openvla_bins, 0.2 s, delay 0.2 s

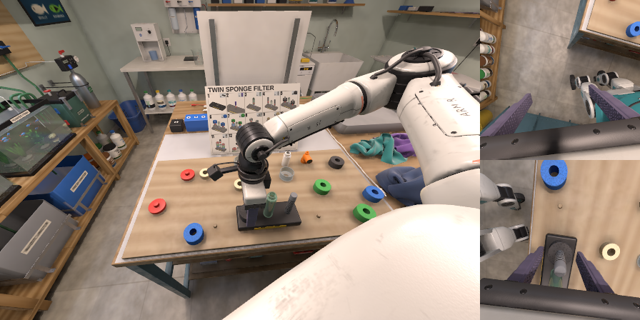R 26 151 495, -1 71 70, -10 -70 71, 74. L -371 247 97, 0 72 70, 88 -33 34, 128. Base. Head -29 44. Camera 1374, 0 -72 -70

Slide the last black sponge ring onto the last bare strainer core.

144 99 115 128 128 128 147 128 128 128 128 128 128 255 128 128 128 128 128
